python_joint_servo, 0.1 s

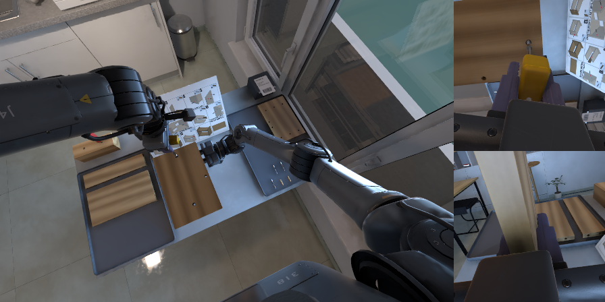R joints 37 13 -63 38 -50 56 -1, 468 38 207, 1 100 2, 100 -1 -1, 20. L joints 126 6 -135 105 -44 24 -103, 468 55 433, 3 1 -100, 95 -30 2, 26. Torso joints 657. Base. Camera 209 -21 963, 30 -13 -94, -40 -92 0
right.servo_j([0.641, 0.220, -1.095, 0.668, -0.875, 0.973, -0.014])
right.gripper.move(0.020)
left.servo_j([2.205, 0.103, -2.352, 1.827, -0.762, 0.428, -1.792])
left.gripper.move(0.026)
torso.move(0.657)
base.move(0.000, 0.000, 0.000)

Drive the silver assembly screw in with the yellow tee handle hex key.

right.servo_j([0.638, 0.226, -1.086, 0.684, -0.881, 0.952, -0.014])
right.gripper.move(0.000)
left.servo_j([2.203, 0.093, -2.377, 1.843, -0.725, 0.408, -1.929])
left.gripper.move(0.000)
